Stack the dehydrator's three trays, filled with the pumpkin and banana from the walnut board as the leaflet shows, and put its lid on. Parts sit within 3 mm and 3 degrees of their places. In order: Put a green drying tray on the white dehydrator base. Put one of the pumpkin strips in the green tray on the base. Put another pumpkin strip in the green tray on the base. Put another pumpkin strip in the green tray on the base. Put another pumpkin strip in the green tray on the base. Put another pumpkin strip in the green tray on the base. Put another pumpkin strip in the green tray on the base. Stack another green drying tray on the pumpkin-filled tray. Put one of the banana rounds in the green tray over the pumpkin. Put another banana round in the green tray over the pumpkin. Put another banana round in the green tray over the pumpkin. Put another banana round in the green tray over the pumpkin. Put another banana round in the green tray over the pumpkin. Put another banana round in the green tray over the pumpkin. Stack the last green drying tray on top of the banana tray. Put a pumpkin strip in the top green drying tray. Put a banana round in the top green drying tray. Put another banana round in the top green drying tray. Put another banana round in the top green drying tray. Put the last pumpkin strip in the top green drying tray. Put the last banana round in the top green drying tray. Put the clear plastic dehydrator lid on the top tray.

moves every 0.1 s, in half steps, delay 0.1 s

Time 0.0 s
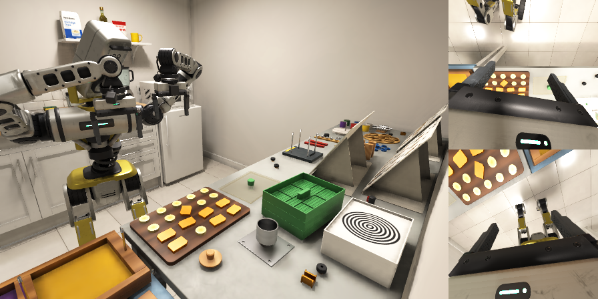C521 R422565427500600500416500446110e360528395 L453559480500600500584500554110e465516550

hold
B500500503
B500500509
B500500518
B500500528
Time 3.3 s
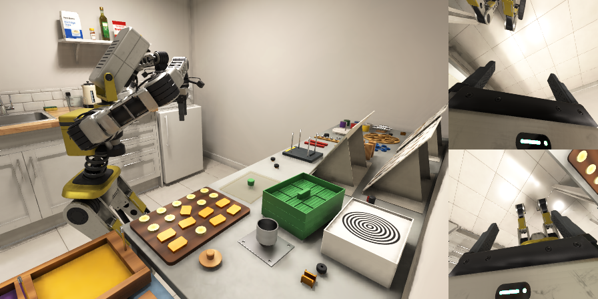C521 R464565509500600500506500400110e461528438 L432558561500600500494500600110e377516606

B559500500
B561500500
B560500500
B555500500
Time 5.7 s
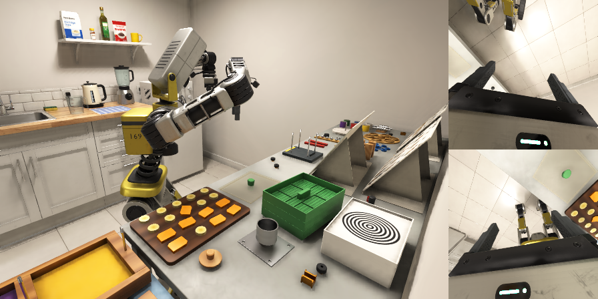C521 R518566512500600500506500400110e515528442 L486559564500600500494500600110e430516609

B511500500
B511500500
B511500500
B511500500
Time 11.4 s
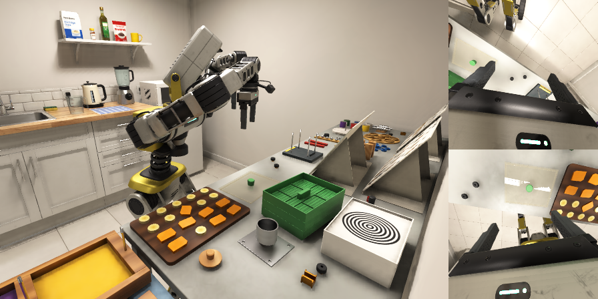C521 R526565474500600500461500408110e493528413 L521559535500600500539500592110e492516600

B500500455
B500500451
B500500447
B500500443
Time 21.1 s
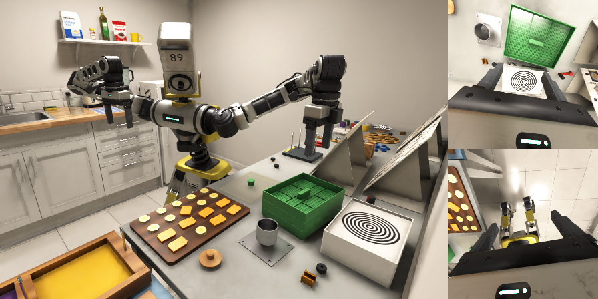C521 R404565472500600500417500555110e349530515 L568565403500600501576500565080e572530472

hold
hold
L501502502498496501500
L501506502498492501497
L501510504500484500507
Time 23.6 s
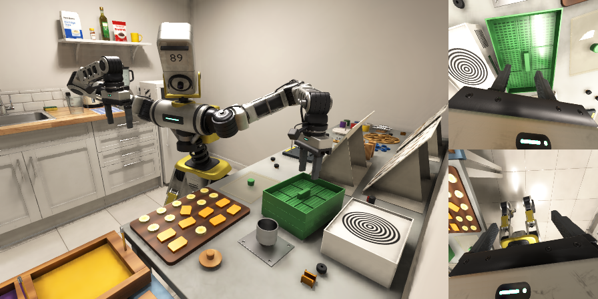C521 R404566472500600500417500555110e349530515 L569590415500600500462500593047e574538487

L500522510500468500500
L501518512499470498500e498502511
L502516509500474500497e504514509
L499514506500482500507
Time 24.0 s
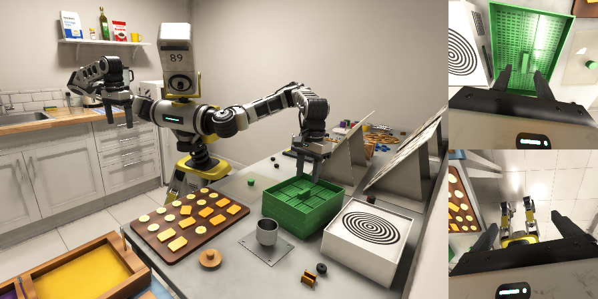C521 R404565473500600500417500555110e349530515 L569595417500600500441500580044e574539489

L500508503500490500500
L500502503
hold
hold
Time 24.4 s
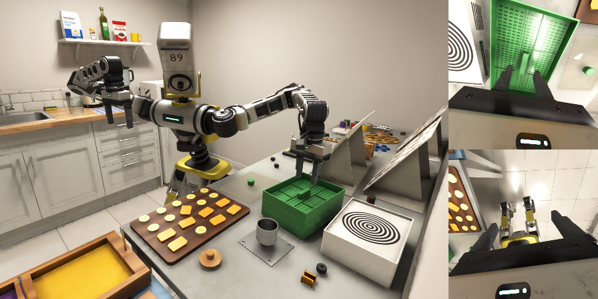C521 R404566472500600500417500555110e349530515 L569595418500600500438500579044e574539490

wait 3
L500506500500500500503
L500512500500500500495
L500518500
L500526500500500500494
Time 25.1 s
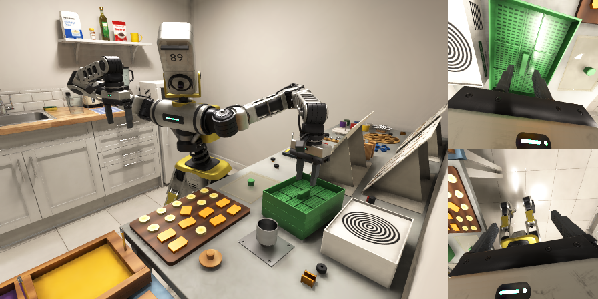C521 R404566472500600500417500555110e349530515 L569598418500600500438500579039e574540490

L500534500
L500538500500498500496
L500536500
L500530500
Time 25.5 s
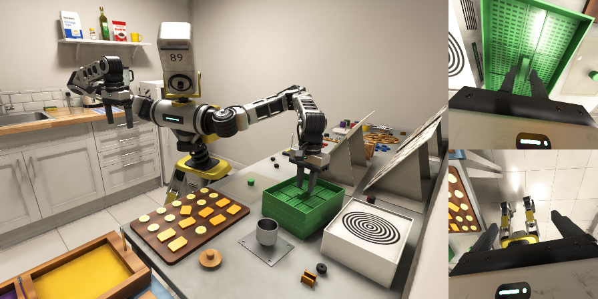C521 R404566472500600500417500555110e349530515 L569606418500600500438500578030e575541489

L500522500
L501514502
hold
L500500500500500500503
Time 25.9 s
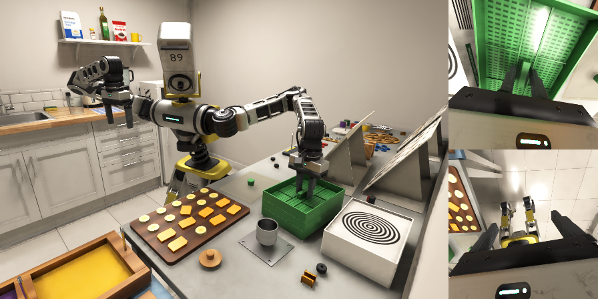C521 R404566472500600500417500555110e349530515 L569609418500600500438500578030e575542489

L500500500500500500470
Le502508499
hold
hold
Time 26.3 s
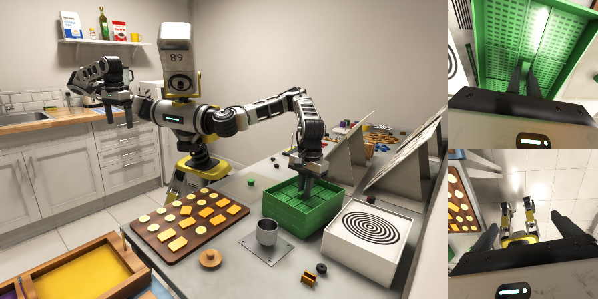C521 R404566473500600500417500555110e349530515 L569609418500600500438500578014e575543489

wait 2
L500494500
L500486500
L500474500
L503464498
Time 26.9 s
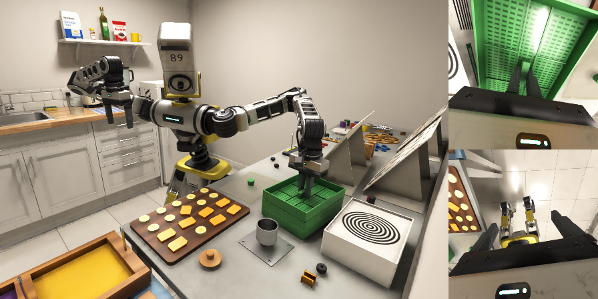C521 R404566472500600500417500555110e349530515 L569607418500600500438500578014e575542489

L511458487
L519460476500498500500
L527470465500496500500
L532482462500496500500
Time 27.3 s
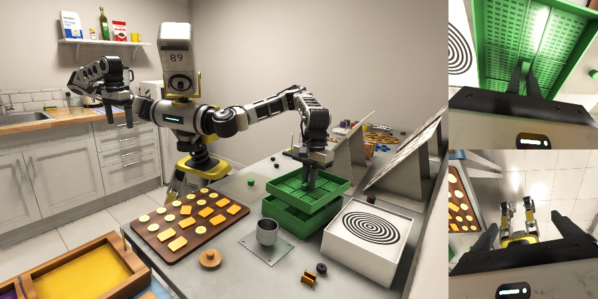C521 R404565472500600500417500555110e349530515 L573598413500600500437500577014e575540485

L535492460500496500500
L535496460500496500500
L535498460499496498500
L535500460499496498500e504512458
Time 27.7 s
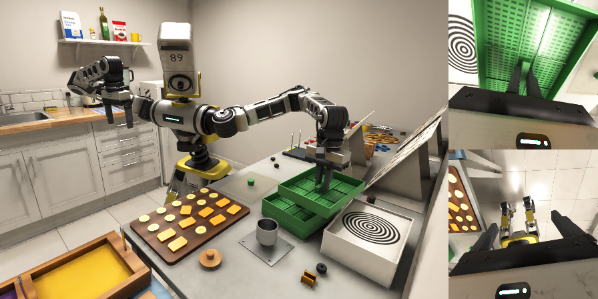C521 R404566472500600500417500555110e349530515 L579597405500600500435499576014e576541476

L535500460500496500500
L535498460500494500500
L535498460
L536500458500496497500
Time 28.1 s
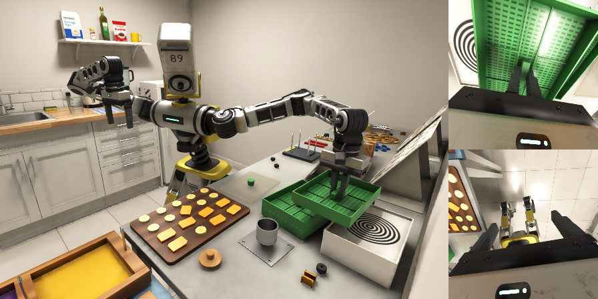C521 R404565472500600500417500555110e349530515 L588597395500600500432499573014e576543466

L536500458499496498500
L536498458499496498500
L535500460499496498500
L533506463500496500500
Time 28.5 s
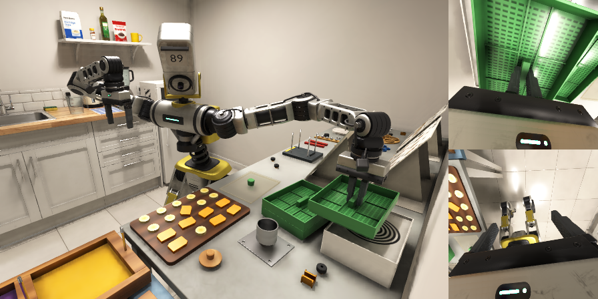C521 R404565472500600500417500555110e349530515 L595597387500600500430500571014e575546455

L527514470
L522518476
L515516484499498498500
L509510488
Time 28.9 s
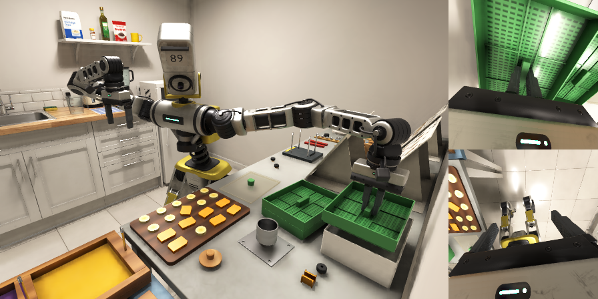C521 R404566472500600500417500555110e349530515 L601601381500600500429500570014e573550447

L505504496
L500500500
hold
hold
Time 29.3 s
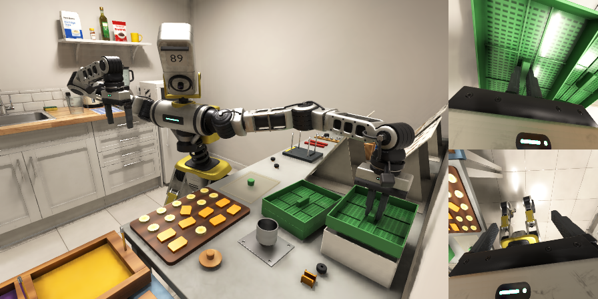C521 R404566472500600500417500555110e349530515 L601602380500600500428500570014e573550446

hold
L500502500
L500504500
L500506500
L500506500
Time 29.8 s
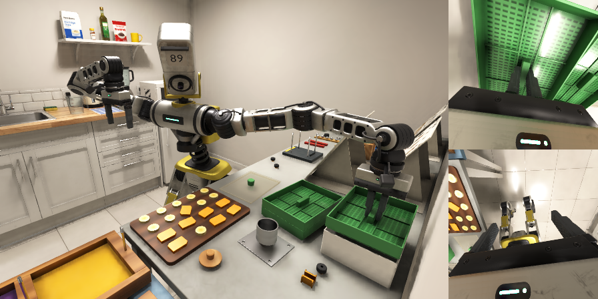C521 R404566472500600500417500555110e349530515 L602603380500600500428500570014e573550446

L500506500
hold
L498502501
hold
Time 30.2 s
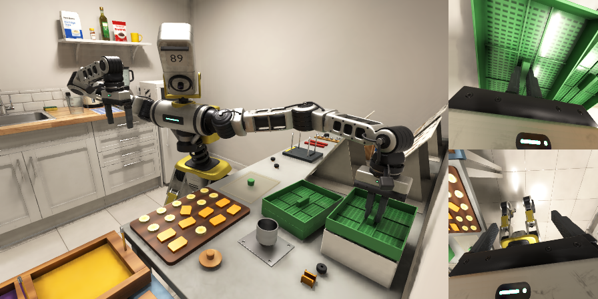C521 R404566472500600500417500555110e349530515 L601604380500600500428500570014e573551447

L500500500
L500502500
hold
L500502500
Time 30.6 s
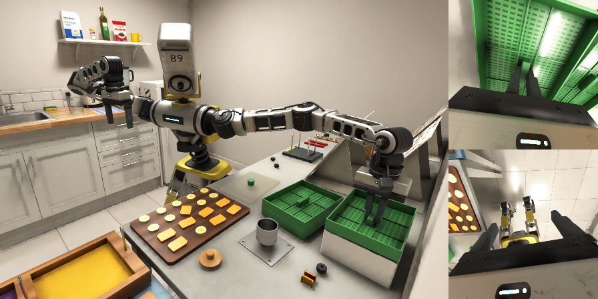C521 R404566472500600500417500555110e349530515 L601605380500600500428500570014e573551447

hold
L500502500
L500502500
L500502500
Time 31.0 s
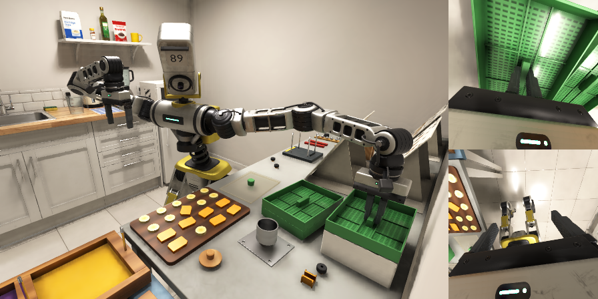C521 R404566472500600500417500555110e349530515 L601606380500600500428500570014e573551447

hold
L500502500
hold
L498502501
hold
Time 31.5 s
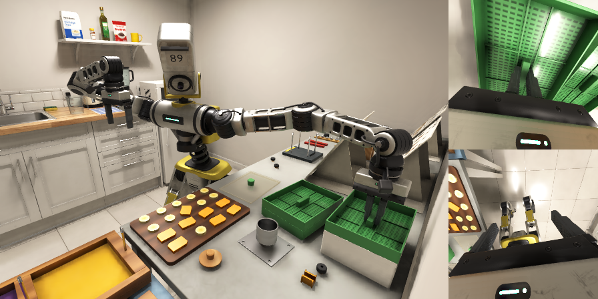C521 R404566472500600500417500555110e349530515 L601606380500600500428500570014e573551447

L500502500
L500498500
hold
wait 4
L500500500500500500520
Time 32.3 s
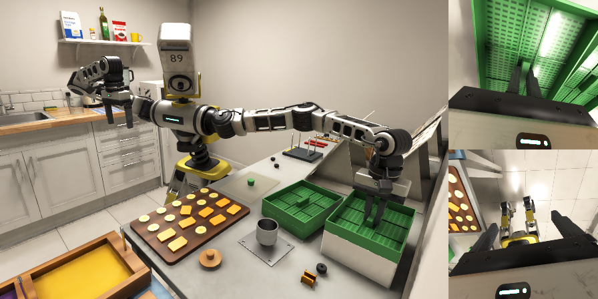C521 R404566472500600500417500555110e349530515 L601606380500600500428500570014e573551447

hold
hold
hold
L500496500
L500486500
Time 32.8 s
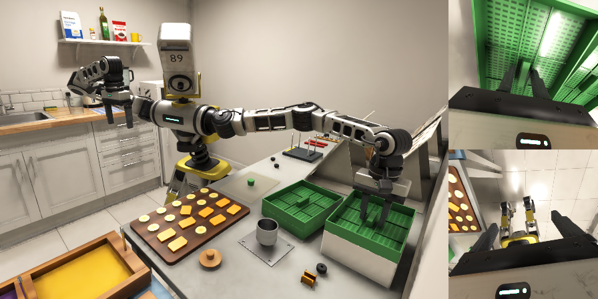C521 R404566472500600500417500555110e349530515 L601606380500600500428500570034e573551447

L497470502500500500505
L486450505
L467446512500500500505
L441456521
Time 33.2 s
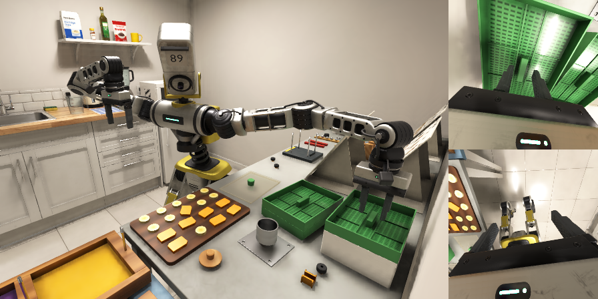C521 R404566472500600500417500555110e349530515 L599598381500600500428500570042e573547449

L421474524
L410488519
L407498512
L405502506e503500510
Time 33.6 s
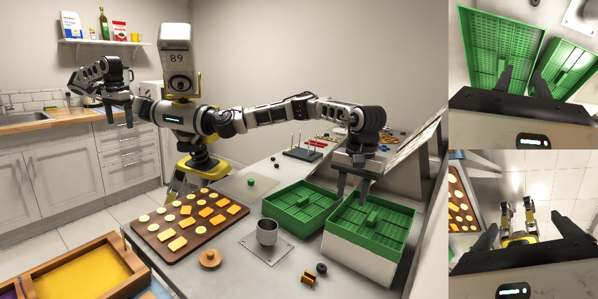C521 R404566473500600500417500555110e349530515 L579593386501600500428501570042e574543457

L404502501
L404502498
L406502497501502502500
L406502494
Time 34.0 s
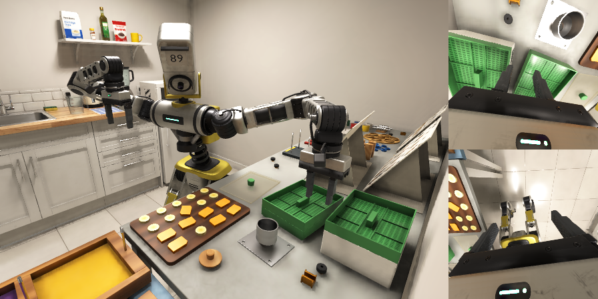C521 R404566472500600500417500555110e349530515 L561593386501600500428501570042e574543456

L407504492
L407506489
L409506488
L406508487e485542442
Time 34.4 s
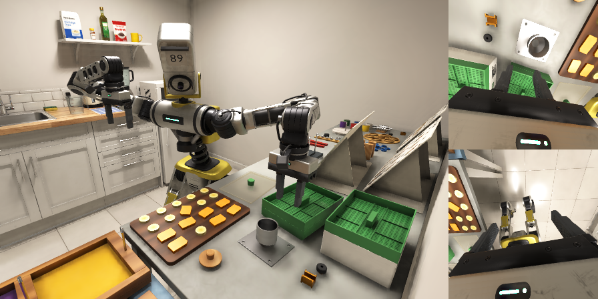C521 R404566472500600500417500555110e349530515 L538594383500600500429500570042e572547446

L406508487
L407506489
L408506490
L407508489
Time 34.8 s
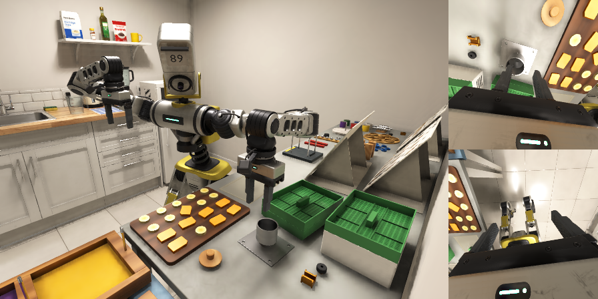C521 R404565472500600500417500555110e349530515 L521595381500600500429500570042e565560431

L406508487e437572427
L407510489500502500500e434548437
L407510492e438524446
L408512493e440508452
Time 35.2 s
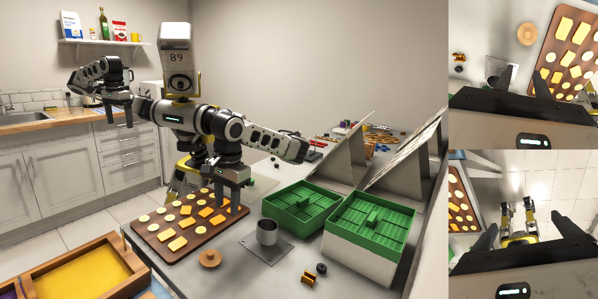C521 R404566472500600500417500555110e349530515 L500597379500600500429500571042e551572417

L411520494e447498462
L415534496e453496470
L427546499
L440550499
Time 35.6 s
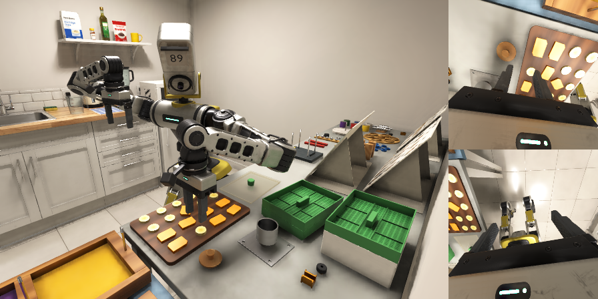C521 R404565472500600500417500555110e349530515 L479604378501600500429500571042e540572409

L456544500
L471530501
L486516501
L494506499
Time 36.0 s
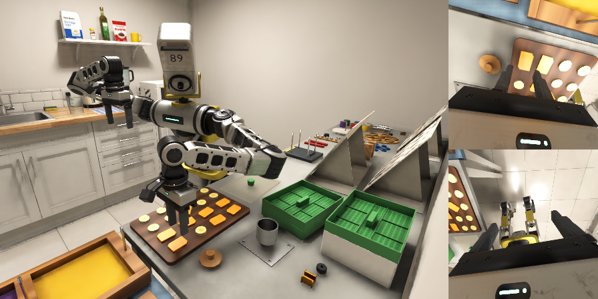C521 R404566472500600500417500555110e349530515 L472611378500600500429500571042e535575407

hold
hold
L501502502
L500506503
L500514503
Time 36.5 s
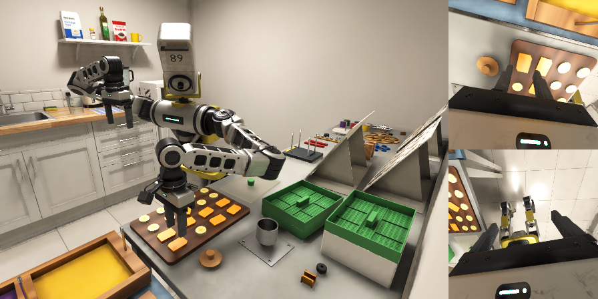C521 R404566472500600500417500555110e349530515 L472612378500600500429500571042e535576407

L500520503498498501500
L500526503
L501528504
L500528503
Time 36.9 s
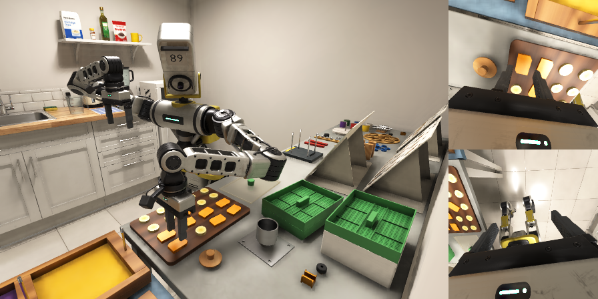C521 R404566473500600500417500555110e349530515 L472617378500600500429500570042e536577408

L501526502
L500524500
L500522500
L498516501
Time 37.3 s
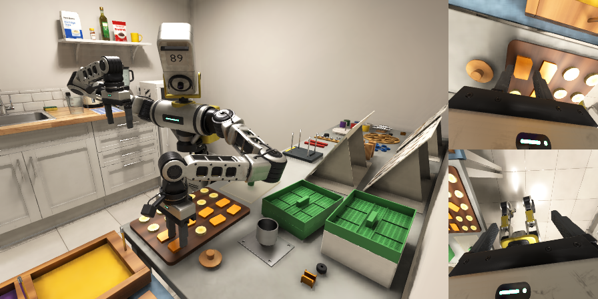C521 R404566472500600500417500555110e349530515 L472622379500600500429500570042e537579409

L498510501
L500506500
hold
hold
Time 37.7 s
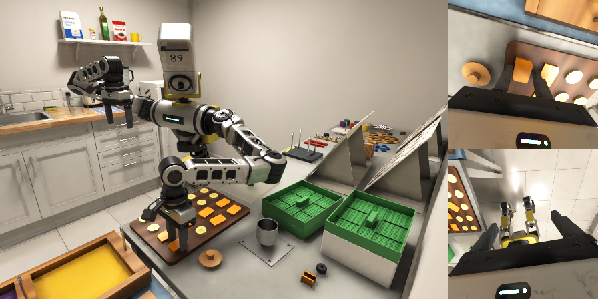C521 R404566472500600500417500555110e349530515 L472624379500600500429500570042e537579409

L500498500500498500496
hold
L500500500500500500496
hold
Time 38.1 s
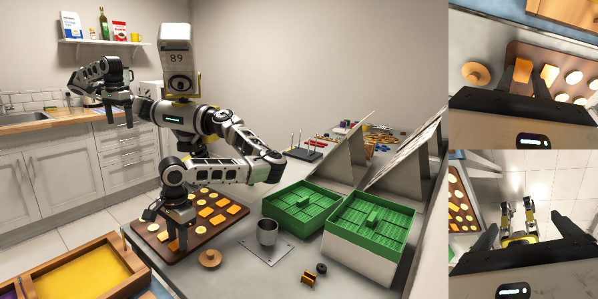C521 R404566472500600500417500555110e349530515 L472624379500600500428500570034e537579409

L500500500500500500496
hold
L500500500500500500496
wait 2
L500490500
L500476500
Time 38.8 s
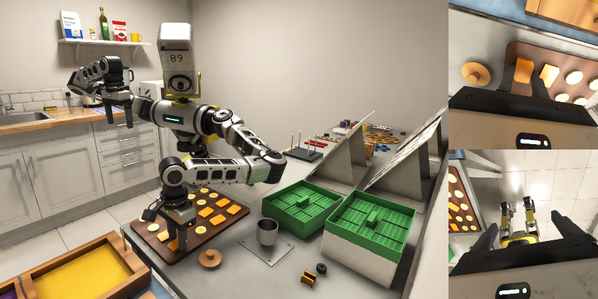C521 R404566472500600500417500555110e349530515 L472624379500600500428500570033e537579409

L504452499
L514436499
L540430498
L562434497
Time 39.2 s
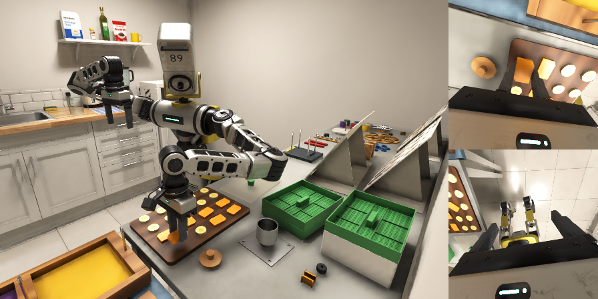C521 R403566472500600500417500555110e349530515 L474613379499600499428500570033e539575409

L580444493
L588456492502500499500
L594468493
L596476496
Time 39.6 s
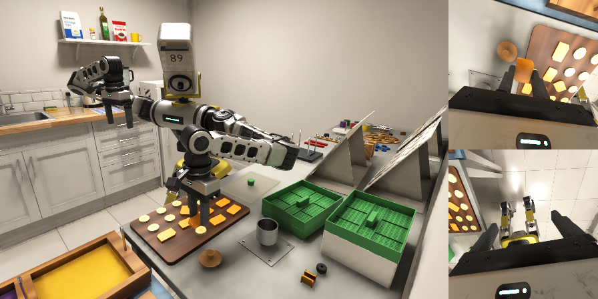C521 R404566472500600500417500555110e349530515 L492602377500600500428500570033e551569416

L599480499
L599482499499500498500
L599484499498500497500
L599486499498500497500
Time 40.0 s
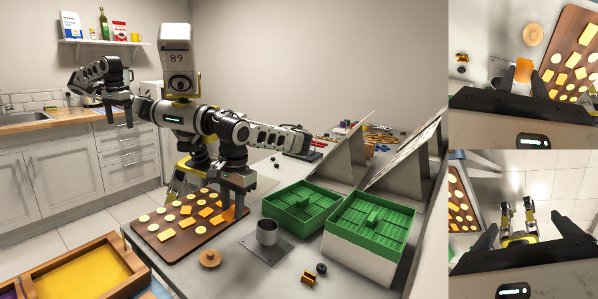C521 R404566472500600500417500555110e349530515 L514597377500600499428501570033e563563428

L600488501
L600490501498500497500
L598490498e526484545
L596492496498500497500
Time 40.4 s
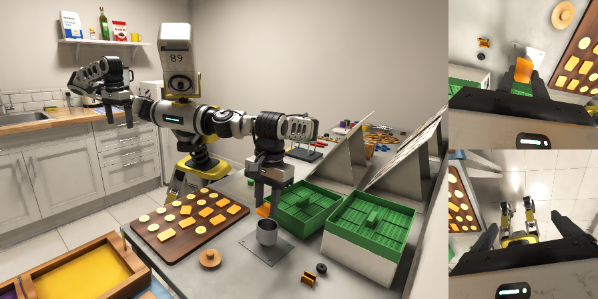C521 R404566473500600500417500555110e349530515 L536595377502600498428503570033e570557440

L598492495498500497500
L598492492498500497500
L598494488498500497500
L597496483496500495500
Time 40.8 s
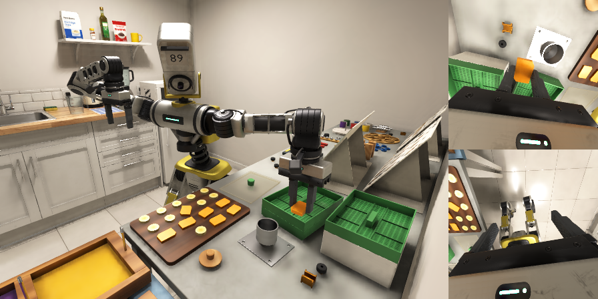C521 R404566473500600500417500555110e349530515 L557593376503600496429505570033e573555446

L598496478
L599496472498500497500
L594504463498500497500
L587510456496500495500
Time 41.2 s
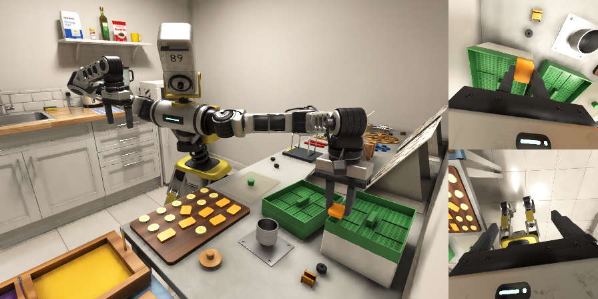C521 R404566473500600500417500555110e349530515 L579592370505600495429507570033e571556442

L577514456
L565516460498500497500
L545514470
L523510481
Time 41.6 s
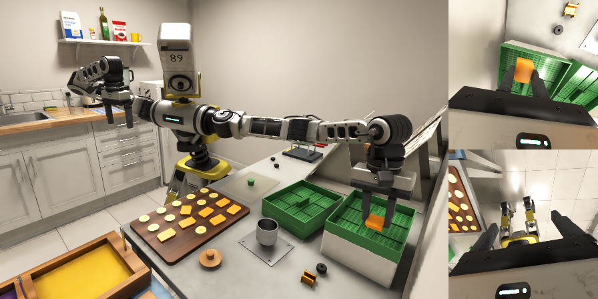C521 R404566472500600500417500555110e349530515 L595595362506600493429509570033e563562428

L507504490
hold
hold
hold
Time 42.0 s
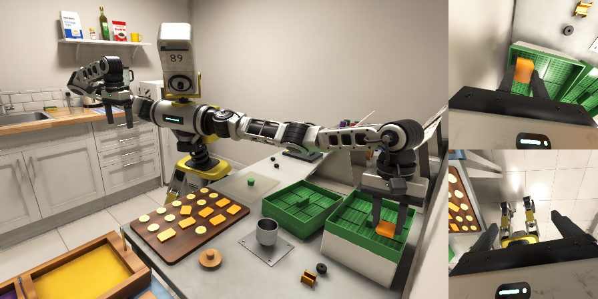C521 R404566472500600500417500555110e349530515 L596596360507599493429510570033e561563426

L500500500
L502502499
L502506499
L502508499
L503510500
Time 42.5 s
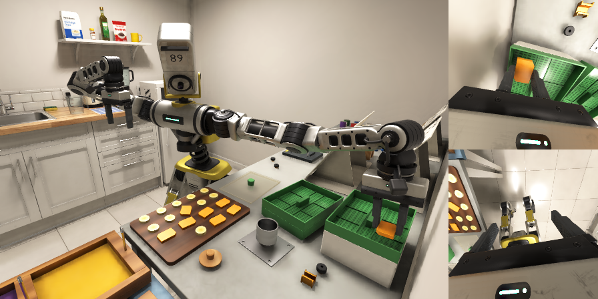C521 R404566472500600500417500555110e349530515 L597597360507599493429510570033e561563426

L502512499
L502512499
L502512499
L502510499
